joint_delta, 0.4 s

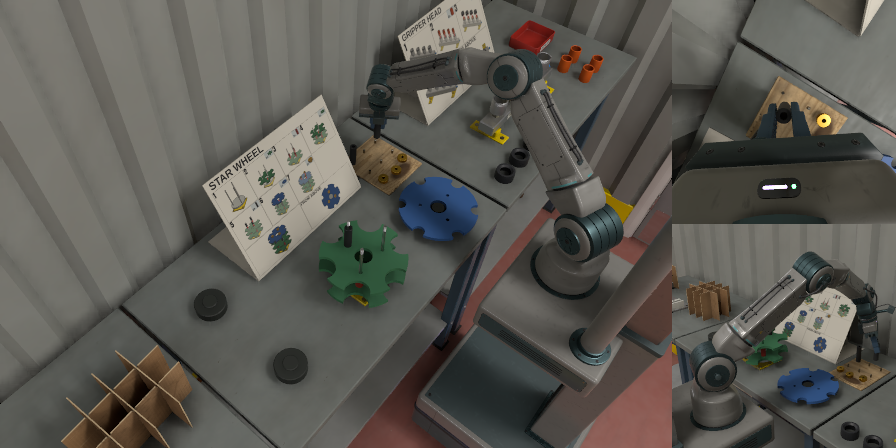R joints 20 50 28 78 -46 53 79, 712 -97 110, 18 -26 -95, -82 -58 0, 19. Torso joints 557. Base. Camera -12 969 1308, 38 -47 -80, -76 -65 1

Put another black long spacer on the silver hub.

R455370516649533505594482 B500500500
